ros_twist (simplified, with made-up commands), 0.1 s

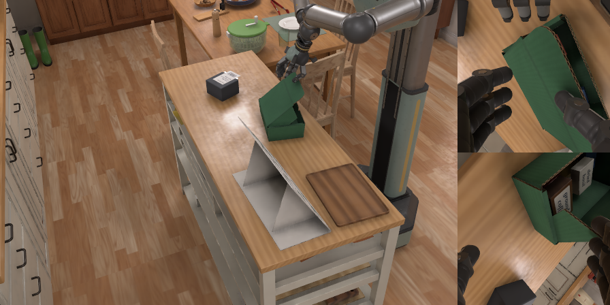R 414 -157 123, 59 35 -73, 37 68 63, 115, tips 0 -67 145, 23 66 147, 0 66 147, -23 66 147. L 475 -24 219, 25 -28 -93, -61 69 -38, 44, tips 0 31 145, 23 -30 147, 0 -30 147, -23 -31 146. Base. Camera 1268 1581 1259, -23 -74 -63, -93 35 -7

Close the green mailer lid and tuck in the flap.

right_twist: {linear: {x: 0.053, y: -0.016, z: -0.029}, angular: {x: 0.72, y: 0.87, z: -0.35}}
right_gripper: {position: 0.116}
right_thumb: {thumb_x: 0.000, thumb_y: 0.000, thumb_z: 0.000}
right_index: {index_x: 0.000, index_y: 0.000, index_z: 0.000}
right_middle: {middle_x: 0.000, middle_y: 0.000, middle_z: 0.000}
right_ring: {ring_x: 0.000, ring_y: 0.000, ring_z: 0.000}
left_twist: {linear: {x: 0.000, y: 0.000, z: 0.000}, angular: {x: 0.00, y: 0.00, z: 0.00}}
left_gripper: {position: 0.047}
left_thumb: {thumb_x: 0.000, thumb_y: 0.000, thumb_z: 0.000}
left_index: {index_x: 0.000, index_y: 0.000, index_z: 0.000}
left_middle: {middle_x: 0.000, middle_y: 0.000, middle_z: 0.000}
left_ring: {ring_x: 0.000, ring_y: 0.000, ring_z: 0.000}
cmd_vel: {linear: {x: 0.000, y: 0.000}, angular: {z: 0.00}}
